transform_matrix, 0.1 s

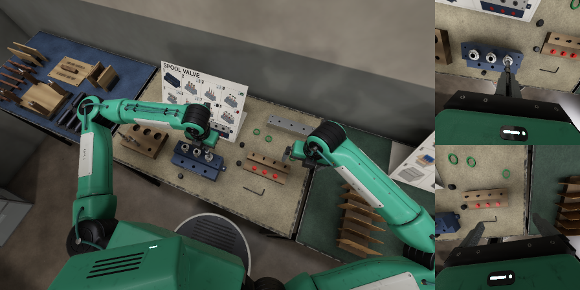R 504 -282 232, 0 0 -100, 0 -100 0, 110. L 469 73 224, 0 0 -100, -10 -100 0, 7. Base. Camera 209 -113 942, 36 18 -92, 31 -95 -7
right matrix: 1.000 0.000 0.004 0.504 0.000 -1.000 0.002 -0.282 0.004 -0.002 -1.000 0.232; gripper: 0.110
left matrix: 0.995 -0.097 0.003 0.469 -0.097 -0.995 -0.001 0.073 0.003 0.000 -1.000 0.224; gripper: 0.007
base: 0.000 0.000 0.000

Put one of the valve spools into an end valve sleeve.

right matrix: 1.000 0.000 0.004 0.504 0.000 -1.000 0.002 -0.282 0.004 -0.002 -1.000 0.233
left matrix: 0.995 -0.098 0.002 0.469 -0.098 -0.995 0.001 0.073 0.002 -0.001 -1.000 0.219; gripper: 0.000
